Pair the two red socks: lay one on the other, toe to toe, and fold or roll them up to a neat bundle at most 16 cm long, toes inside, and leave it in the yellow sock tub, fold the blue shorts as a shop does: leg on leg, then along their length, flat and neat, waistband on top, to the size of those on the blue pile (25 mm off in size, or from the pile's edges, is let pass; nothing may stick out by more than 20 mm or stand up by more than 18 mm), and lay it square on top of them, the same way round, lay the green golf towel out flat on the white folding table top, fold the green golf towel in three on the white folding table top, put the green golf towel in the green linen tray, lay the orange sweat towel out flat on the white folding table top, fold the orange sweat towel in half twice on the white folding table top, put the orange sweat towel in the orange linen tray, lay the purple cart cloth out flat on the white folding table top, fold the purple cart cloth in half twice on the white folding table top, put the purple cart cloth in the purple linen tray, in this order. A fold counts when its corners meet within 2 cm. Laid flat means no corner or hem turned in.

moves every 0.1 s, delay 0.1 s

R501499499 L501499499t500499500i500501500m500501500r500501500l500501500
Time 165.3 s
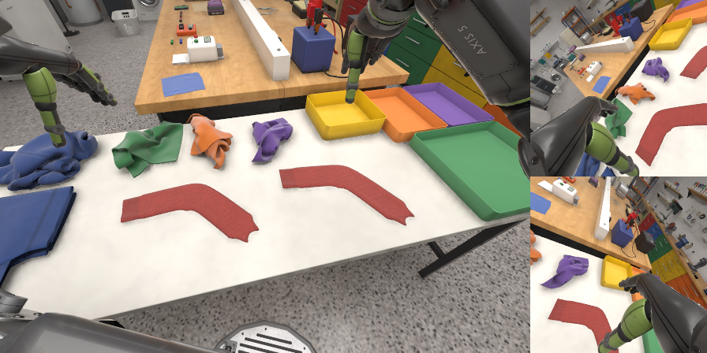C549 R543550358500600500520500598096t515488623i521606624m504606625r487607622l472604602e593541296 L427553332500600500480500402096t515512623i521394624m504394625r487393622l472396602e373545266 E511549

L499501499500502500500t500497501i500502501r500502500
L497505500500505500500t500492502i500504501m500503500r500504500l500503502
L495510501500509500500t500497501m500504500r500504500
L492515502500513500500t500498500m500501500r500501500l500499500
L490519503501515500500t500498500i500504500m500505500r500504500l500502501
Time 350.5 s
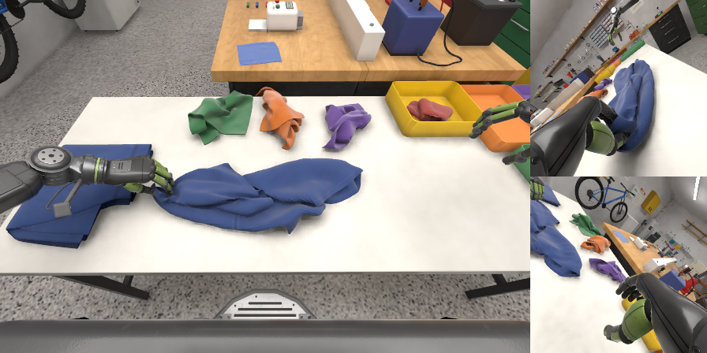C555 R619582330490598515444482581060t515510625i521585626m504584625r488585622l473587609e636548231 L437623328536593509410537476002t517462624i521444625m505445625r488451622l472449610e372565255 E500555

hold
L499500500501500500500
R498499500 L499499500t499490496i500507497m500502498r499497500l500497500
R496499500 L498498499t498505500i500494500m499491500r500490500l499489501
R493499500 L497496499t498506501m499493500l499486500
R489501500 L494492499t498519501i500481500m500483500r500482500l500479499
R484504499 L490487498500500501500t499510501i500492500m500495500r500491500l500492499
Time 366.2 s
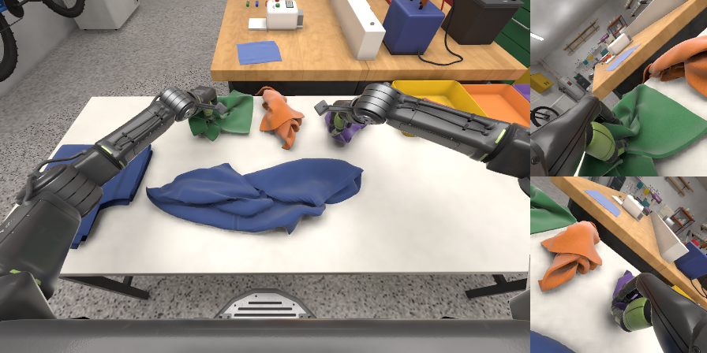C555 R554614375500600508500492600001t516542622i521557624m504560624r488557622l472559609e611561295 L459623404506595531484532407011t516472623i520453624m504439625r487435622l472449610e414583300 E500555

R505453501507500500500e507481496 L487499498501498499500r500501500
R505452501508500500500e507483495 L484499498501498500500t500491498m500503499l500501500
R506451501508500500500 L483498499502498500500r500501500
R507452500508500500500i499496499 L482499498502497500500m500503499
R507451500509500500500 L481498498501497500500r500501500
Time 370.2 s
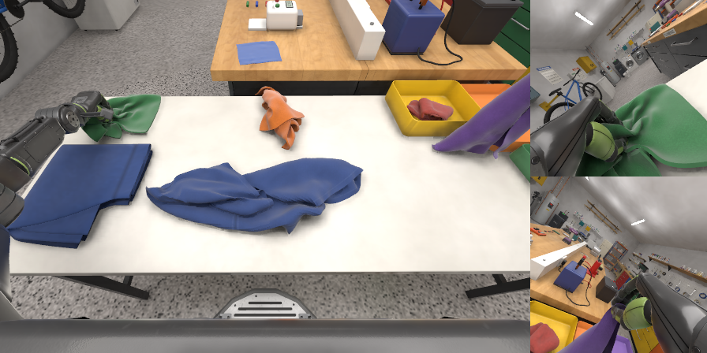C555 R661531369510582556514443581000t516543623i521557625m505558625r488553622l472555609e633541260 L370623404492589545516546412008t515470623i520452624m504442624r487439621l472451609e392572289 E500555

hold
hold
hold
hold
R498497498
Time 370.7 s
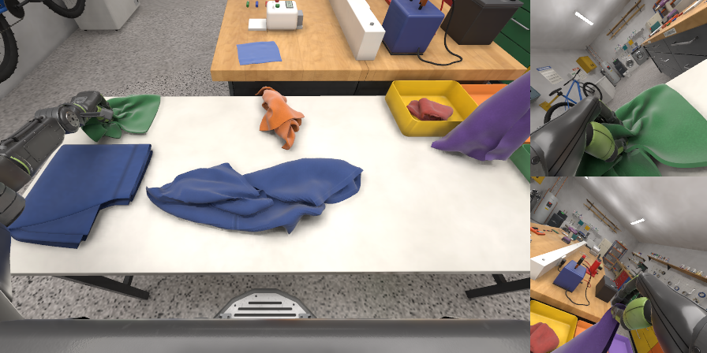C555 R661531369510582556515443581000t516543623i521557625m505558625r488553622l472555609e633541260 L370623404492589545516546412008t515470623i520452624m504442624r487439621l472451609e392572289 E500555

hold
R498497498
hold
hold
hold
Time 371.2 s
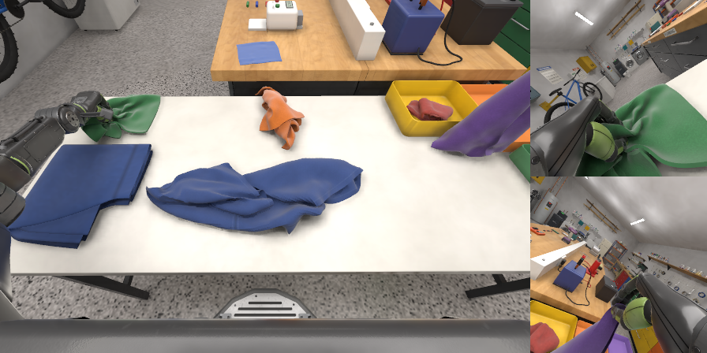C555 R661531368510582556515443581000t516543623i521557625m505558625r488553622l472555609e633541259 L370623404492589545516546412008t515470623i520452624m504442624r487439621l472451609e392572289 E500555

R500491496501498499500
R501483491502496499500 Lt501493499i500503499m501500500r500499500l499497500
R503475485502494500500 Lt501500500i501491501m500494500r500495500l498488501
R505471481503493500500 L501500499t500501501i501484501m500493501l500483500
R505471479503492499500 L501499499t500515501i500475501m500485500r500485500l500478500
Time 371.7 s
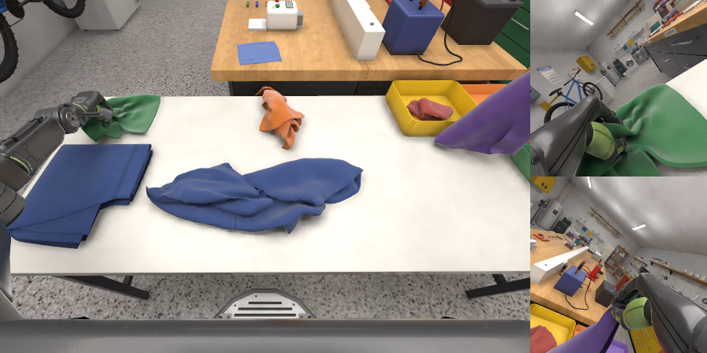C555 R663522363506580559508440580000t516543623i521557625m505558625r488553622l472555609e633539259 L370623404492589545516546412013t515470623i521445625m504437625r487435621l471441610e392572289 E500555

R507475476503492499500 L501498499t499506501i500486500m500494501r500496501l501492499
R507483473502493500500 L501497499t500518500i500483499m500486500r500488500l501487500
R507492470500494500500 L502496498500500499500t500509500i500497499m500498500r501500500l501495500
R507497466499494500500 L502492497500501499500t500520500i500489500m500490500r500490500l501489500
R508498462499494500500 L501488497499501499500t500513500i500496500m500497500r500497500
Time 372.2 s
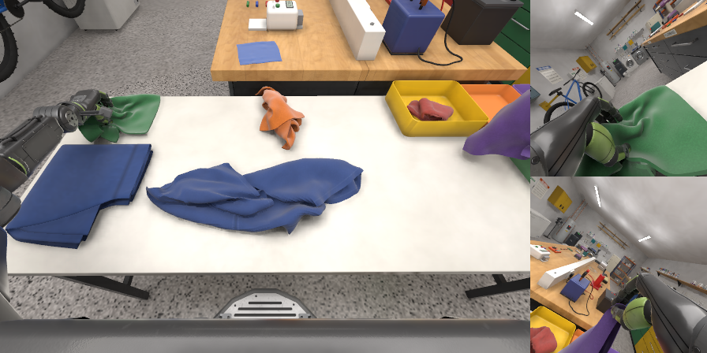C555 R666514350499579561498439579000t516543623i521557625m505558625r488553622l472555609e633538257 L371621403492589545516545412042t515482624i521425625m504424625r488424622l472424610e391572289 E500555

R509498458499495500500 L501483496498501500500t500515499i500493500m500493500r500493500l501493500
R508499456499495500500 L503480495498502500500t500510499i500496500m500495500r500495500l500493500
R508500457499495500500 L503478494498503499500t500499500r500496500l500495500
R507500459498496500500 L503478494498503499500t500494501i500498500
R506500463498496500500 L503478494498503500500r500499500
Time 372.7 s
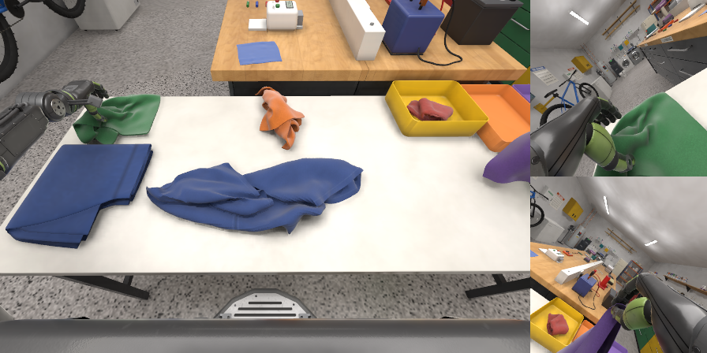C555 R671515328493580560490440579000t516543623i521557625m505558625r488553622l472555609e635540248 L372612401495591542513542410065t515497624i521417625m504416625r487416622l472414610e387567286 E500555

R504500468498496500500 L503478493497503500500t500496500i500499500
R503501475498497500500 L504480492497503499500t500498500
R501501481498497500500 L505481492497504499500
R499502486498497499500 L508483489497505500500
R498503490498497499500 L511483485497505500500
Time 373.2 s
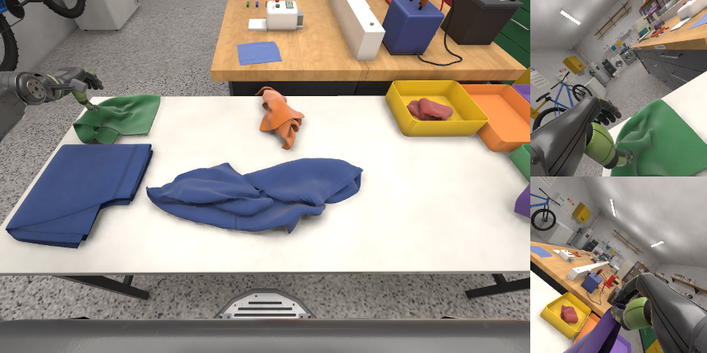C555 R673516314490582557485442580000t516543623i521557625m505558625r488553622l472555609e636540245 L375601398498593537507537407060t515491624i521416625m504416625r487415622l473414610e383562282 E500555

R498505491498497500500 L516482482496506499500
R498507492498497500500 L520482479496507499500
R498509492498497500500 L523482476496508500500
R498510493498498499500 L525482475496509500500e490488484
R497511494498498499500 L528484474495509500500
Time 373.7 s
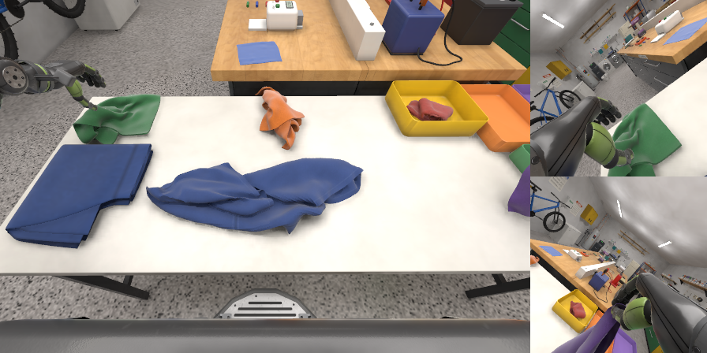C555 R673520310487584553480446582000t516543623i521557625m505558625r488553622l472555609e636541243 L386592387501595531495531405060t515491624i521416625m504416625r487415622l473414610e378558274 E500555

R497512495498498500500 L529486473495510500500
R496513495498499500500 L528488473495510500500
R495513496498499499500 L528490473496510500500
R494514496497499499500e500509489 L526493474496509500500
R493515497497500499500e500510487 L524495475496509501500
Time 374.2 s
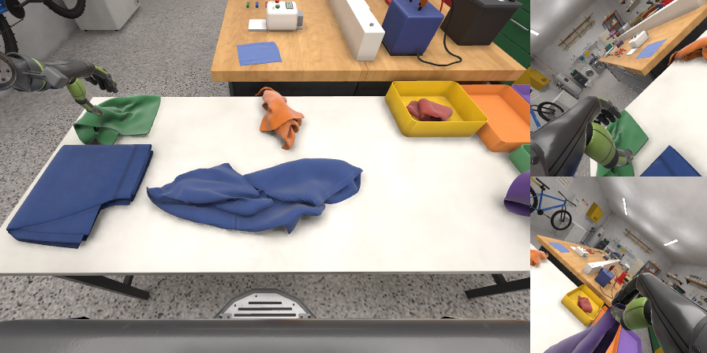C555 R671528308487586549477449583000t516543623i521557625m505558625r488553622l472555609e636545236 L401586372505597522477523405060t515491624i521416625m504416625r487415622l473414610e373554267 E500555

R490517498497500499500e499511483 L524495476496510501500e498494493
R485519499497500499500 L524495476496510500500
R480523498496500499500 L524497476496510501500
R477526498495500499500 L524497476496510501500
R474527499495500499500 L524496476497510501500
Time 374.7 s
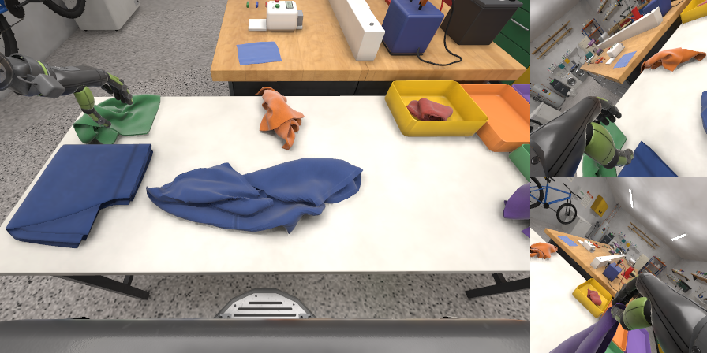C555 R663540307489590543476456587000t516543623i521557625m505558625r488553622l472555609e635551226 L415584358506599514460516410060t515491624i521416625m504416625r487415622l473414610e372551262 E500555

R471528500495500499500 L524498476497510501500
R473527500495500499500 L521499478497509501500
R477523500496500499500 L517499481497508501500
R483517500497499500500e496507491 L513498486498506501500
R488511500498499500500e498506496 L509499492499504500500
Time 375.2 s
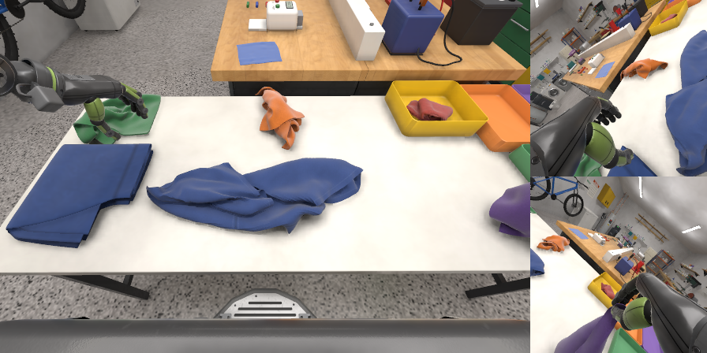C555 R650556306491594534476465590000t516543623i521557625m505558625r488553622l472555609e632557213 L428583346505600508445510417060t515491624i521416625m504416625r487415622l473414610e371551260 E500555

R494505501 L504500497
R498501500
hold
hold
hold
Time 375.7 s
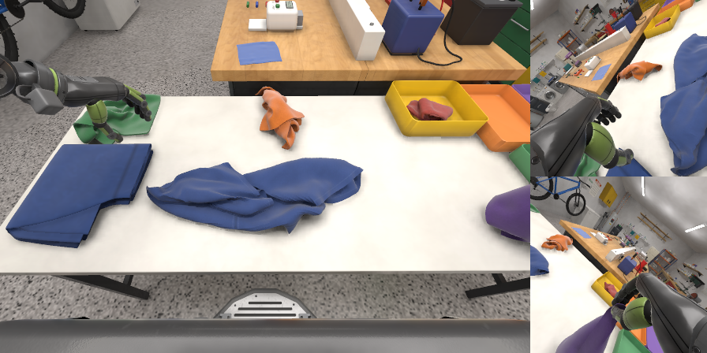C555 R648557306491594534475465590000t516543623i521557625m505558625r488553622l472555609e631557212 L429583345506600508443510418060t515491624i521416625m504416625r487415622l473414610e371551260 E500555

R499499500
R497502500
R493506500499500500500
R488511500498499499500
R483516501498498499500
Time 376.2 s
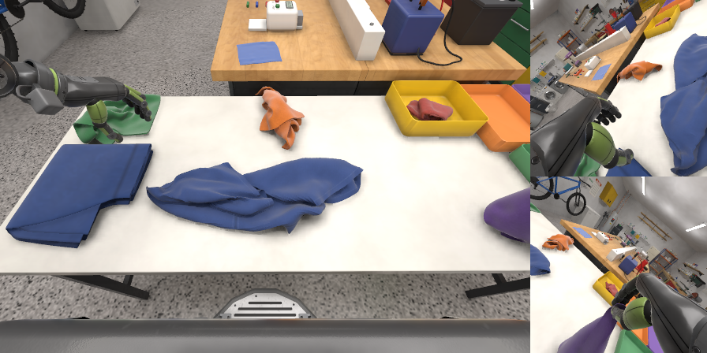C555 R646559306491594533475466591000t516543623i521557625m505558625r488553622l472555609e631558211 L429583345506600508443510418060t515491624i521416625m504416625r487415622l473414610e371551260 E500555

R480520501498498499500
R479522500497498500500
R479523500497498500500
R479524501497498499500
R478524501497498499500
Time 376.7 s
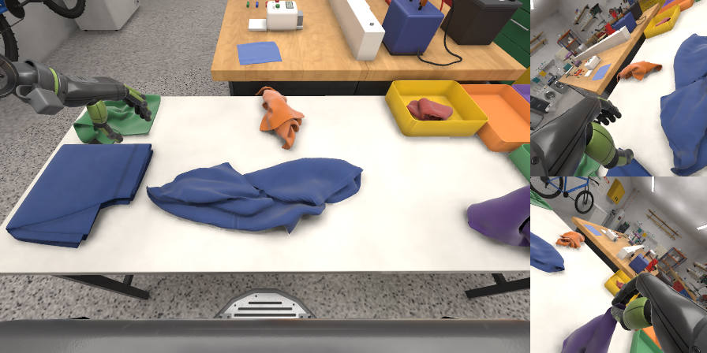C555 R636571306491596527471471591000t516543623i521557625m505558625r488553622l472555609e629559206 L429583345506600508443510418060t515491624i521416625m504416625r487415622l473414610e371551260 E500555

R477524500497499499500e496504493
R477524501497499499500
R478523501497498499500
R478524501497499499500
R478525501497499499500
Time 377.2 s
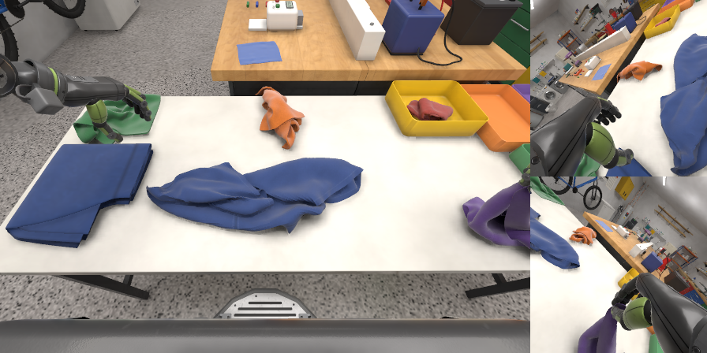C555 R624585307493597522468477592000t516543623i521557625m505558625r488553622l472555609e627560203 L429583345506600508443510418060t515491624i521416625m504416625r487415622l473414610e371551260 E500555

R478524500497499499500
R478524500496500499500
R478524501496500499500e502498503
R477524501497500499500
R478524501497500499500
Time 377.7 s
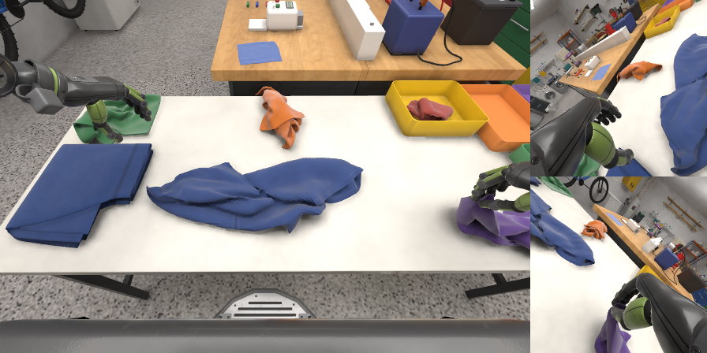C555 R612599307495599515467484593000t516543623i521557625m505558625r488553622l472555609e628558203 L429583345506600508443510418060t515491624i521416625m504416625r487415622l473414610e371551260 E500555

R478525501496500498500
R478525501496500498500
R478525501496500499500e506497515
R479525501496500499500e507499517
R479524501496500498500e508497521
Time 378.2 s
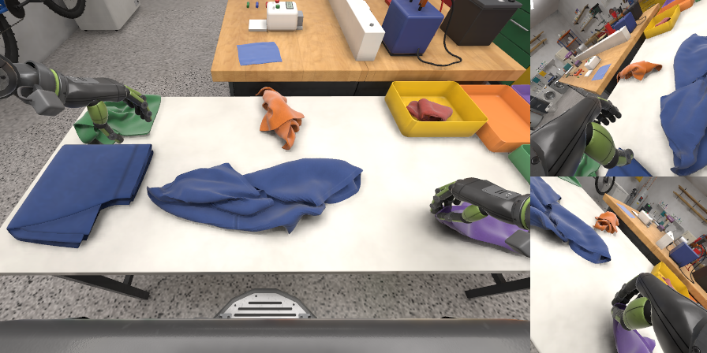C555 R600614307497600507467492594000t516543623i521557625m505558625r488553622l472555609e630556209 L429584345506600508443510418060t515491624i521416625m504416625r487415622l473414610e371551260 E500555

R480524500496500498500e507499521
R483519500497500499500e505499521
R487515501497500499500
R491511500
R495505500499500500500
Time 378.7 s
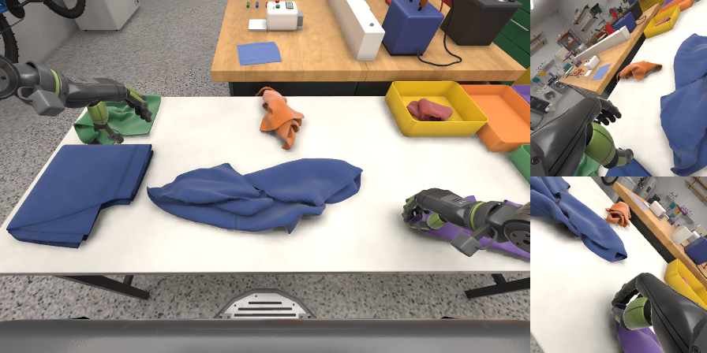C555 R591625307500600500466500594000t516543623i521557625m505558625r488553622l472555609e634554220 L429584345506600508443510418060t515491624i521416625m504416625r487415622l473414610e371551260 E500555

R498502499
R499500499
hold
R500499500
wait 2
R501500501
R502501501
hold
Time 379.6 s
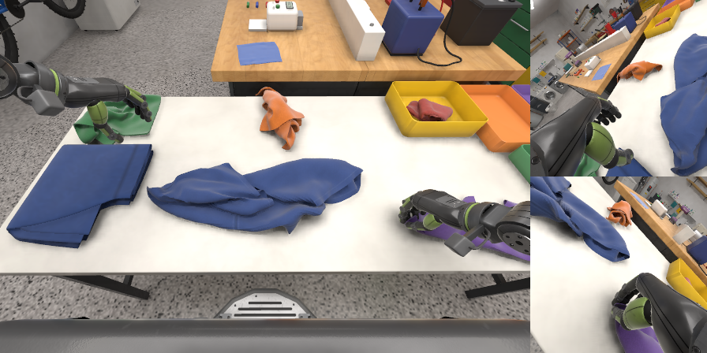C555 R590626307500600500467500594000t516543623i521557625m505558625r488553622l472555609e635554222 L429583345506600508443510418060t515491624i521416625m504416625r487415622l473414610e371551260 E500555

hold
hold
R499498500500499499500t500503499i500496499r500502500l500501500
R499496500t499492501i500505500m499506500r500509500l499508501
R499493500t499489501m499504500r500508500l499509500
R497485502t499476501i500518500m500516500r500518500l500517500
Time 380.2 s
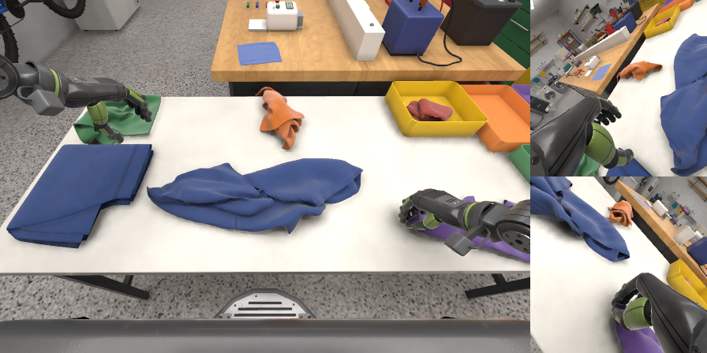C555 R590626307501600500466500594001t516542623i521557625m504559625r488555622l472557609e635554222 L429583345506600508443510418060t515491624i521416625m504416625r487415622l473414610e371551260 E500555

R494476506t500491501i500506500m500504500r500507500l501507499
R491469510t500485500i500514500m500513500r500515500l501513500
R488467514t500492500m500507500l501509500
R485474517
R483484518
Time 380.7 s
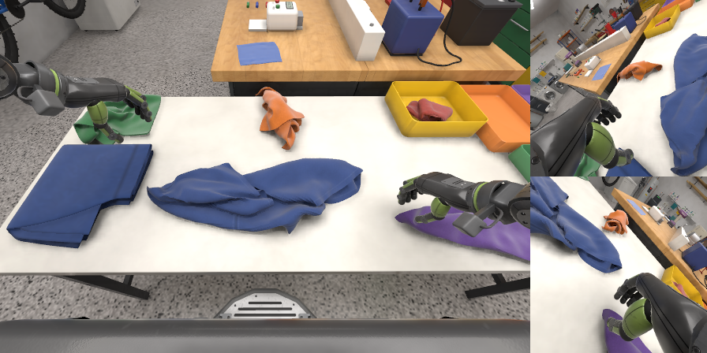C555 R586613311501600500466500594039t515520624i521574625m504574625r488575622l472576610e635553226 L429583345506600508443510418060t515491624i521416625m504416625r487415622l473414610e371551260 E500555

R481490519
R478491521
R474492522
R471492523
R469493524
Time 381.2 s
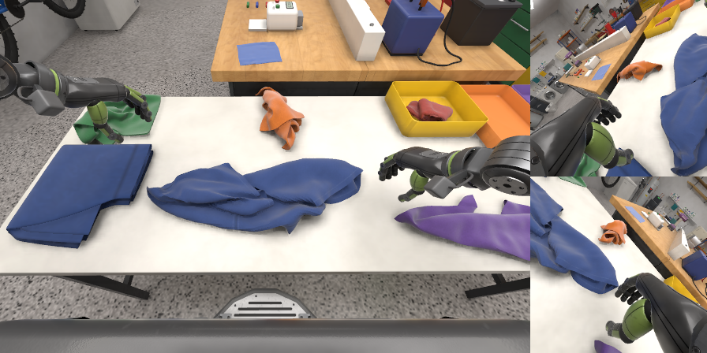C555 R575606322501600500466501594045t515517624i521577625m504577625r488577622l473579609e636548245 L429583345506600508443510418060t515491624i521416625m504416625r487415622l473414610e371551260 E500555

R468494525 L500499499
R468495526
R467495526e481488546
R468495525e478488543
R468496525
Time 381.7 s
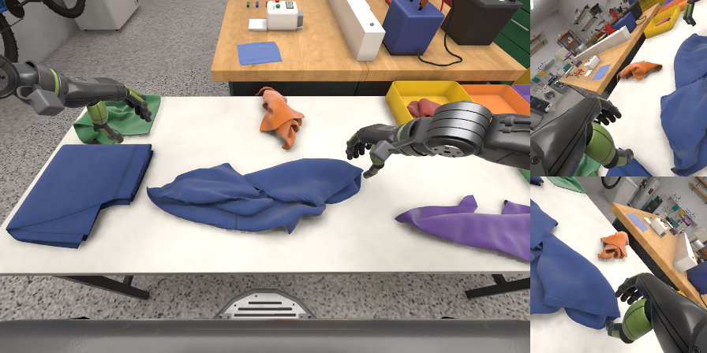C555 R557603336501600499466501594045t515517624i521577625m504577625r488577622l473579609e629541272 L429583345506600508443510418060t515491624i521416625m504416625r487415622l473414610e371551260 E500555

R469497525
R470498526
R472498526
R474499526
R473502528
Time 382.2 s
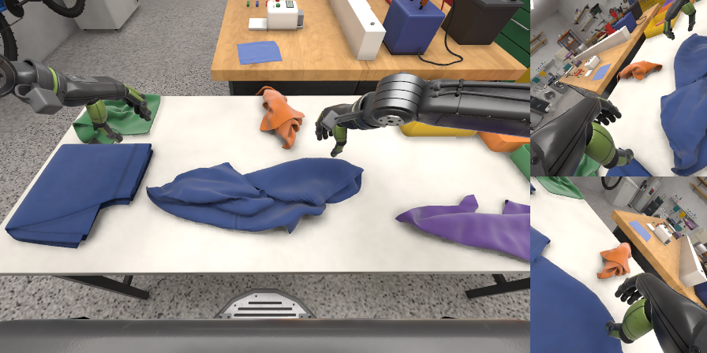C555 R541602351501600499466501594045t515517624i521577625m504577625r488577622l473579609e615538292 L429583345506600508443510418060t515491624i521416625m504416625r487415622l473414610e371550259 E500555

R472506530e467501528
R472510531e466503526
R473513531e465508524
R477518526
R483519521
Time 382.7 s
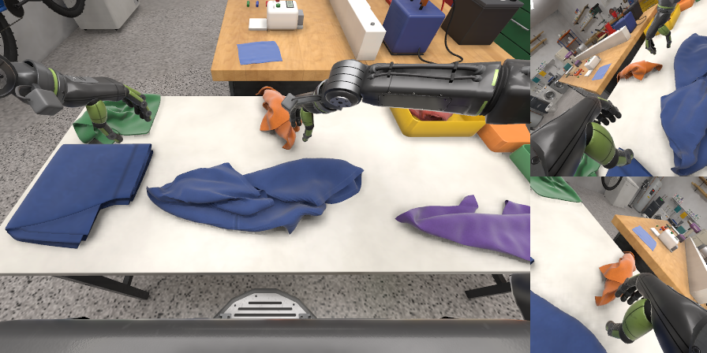C555 R524608369501600499466501594045t515517624i521577625m504577625r488578622l473579609e594541308 L429583345506600508443510418060t515491624i521416625m504416625r487415622l473414610e372550259 E500555

R491522512
R497525504
R500526500
R501526499
R501521499e495510502
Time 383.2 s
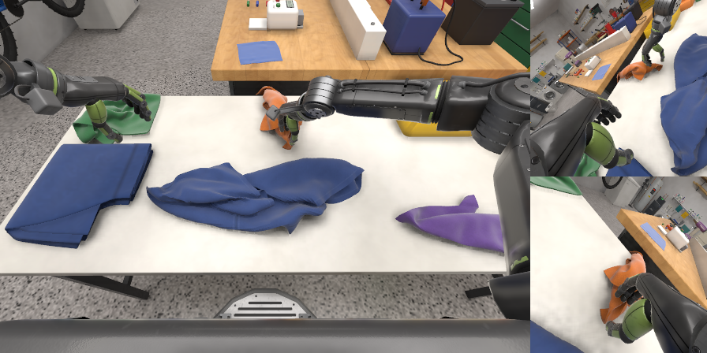C555 R520620374501600499466501594045t515517624i521577625m504577625r488578622l473579609e589548311 L429583344506600508443510418060t515491624i521416625m504416625r487415622l473414610e372550259 E500555

R501514499
R501506500
hold
hold
hold
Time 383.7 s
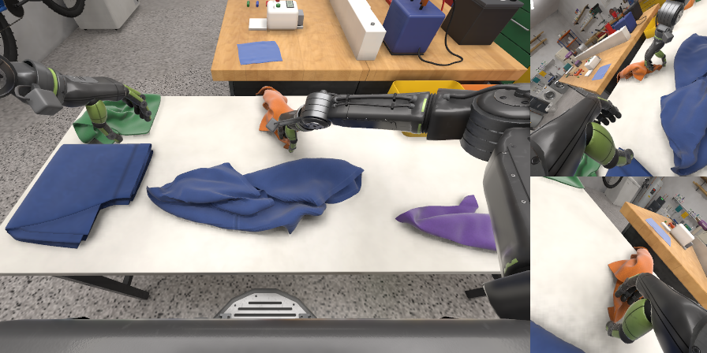C555 R520627374501600500466500594045t515517624i521577625m504576625r488577622l473579609e588551311 L429583345506600508443510418060t515491624i521416625m504416625r487415622l473414610e372550259 E500555

R501501499
hold
R501501498m500501501
R501502498
Ri500499500
R501501499i500499501
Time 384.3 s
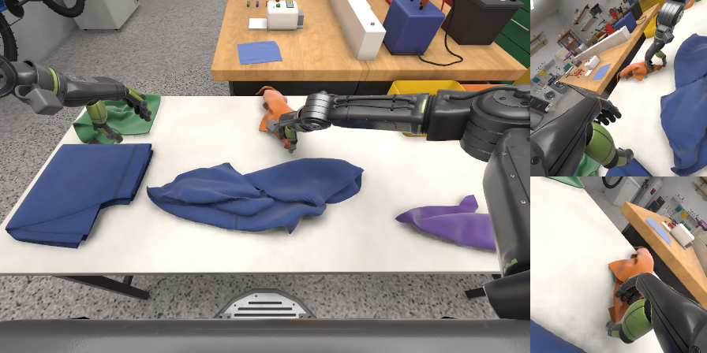C555 R520627374501600500466500594045t515517624i521577625m504577625r488577622l473579609e588552311 L429583345506600508443510418060t515491624i521416625m504416625r487415622l473414610e372550259 E500555

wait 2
Rt500502500i500498499m500499500r500494500l500494500
R501502499t501507500i500496499m500498500
Rt501511499i500494499m500497500r500494500
Rt501511499m500497500l500498500
Rt500509498i500494499m500496499r500497500l500497500
